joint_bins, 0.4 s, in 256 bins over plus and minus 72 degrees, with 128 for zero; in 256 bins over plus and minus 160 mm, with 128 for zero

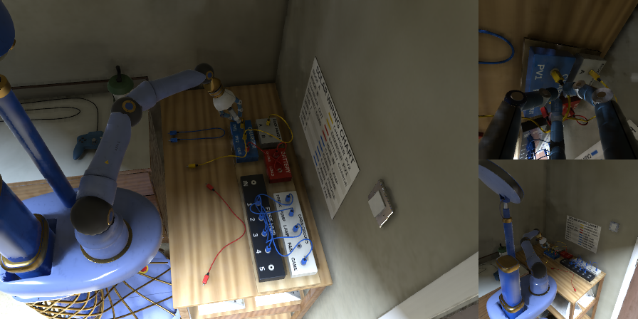R joints -78 78 -67 52 -139 -61 -126, 548 468 888, 49 -16 -86, 83 -22 51, 11, tips 0 -8 142, 16 6 146, -14 5 145. Torso joints 529. Base. Camera 350 -536 2098, 12 55 -83, 99 -15 4

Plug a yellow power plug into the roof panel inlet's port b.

140 106 143 130 137 99 107 113 128 106 130 141 137 128 115 137 128 128 128 128 128
